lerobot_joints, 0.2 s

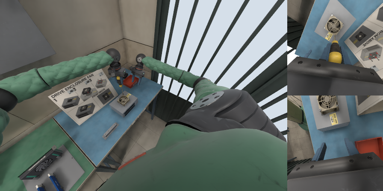R joints 27 56 -28 104 85 -94 -76, 684 -402 163, -12 41 -91, 96 28 0, 60. L joints 83 5 -91 93 83 -88 -142, 673 -250 263, 0 -1 -100, 77 63 0, 29. Torso joints 872. Base. Head -38 50. Camera 126 -55 766, 50 -39 -77, -62 -79 0
{"right_j1.pos": 26.6, "right_j2.pos": 55.7, "right_j3.pos": -27.6, "right_j4.pos": 104.0, "right_j5.pos": 85.2, "right_j6.pos": -94.1, "right_j7.pos": -76.1, "right_grip.pos": 54, "left_j1.pos": 83.2, "left_j2.pos": 5.2, "left_j3.pos": -91.3, "left_j4.pos": 93.3, "left_j5.pos": 82.6, "left_j6.pos": -87.9, "left_j7.pos": -142.4, "left_grip.pos": 26, "t1.pos": 872.1, "forward.pos": 0.0, "left.pos": 0.0, "turn_left.pos": 0.0, "pan.pos": -38.0, "tilt.pos": 49.9}

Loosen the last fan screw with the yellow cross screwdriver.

{"right_j1.pos": 26.6, "right_j2.pos": 55.7, "right_j3.pos": -27.6, "right_j4.pos": 104.0, "right_j5.pos": 85.2, "right_j6.pos": -94.1, "right_j7.pos": -76.1, "right_grip.pos": 54, "left_j1.pos": 83.0, "left_j2.pos": 5.2, "left_j3.pos": -91.4, "left_j4.pos": 93.3, "left_j5.pos": 82.4, "left_j6.pos": -87.8, "left_j7.pos": -142.3, "left_grip.pos": 0, "t1.pos": 872.1, "forward.pos": 0.0, "left.pos": 0.0, "turn_left.pos": 0.0, "pan.pos": -38.0, "tilt.pos": 49.9}
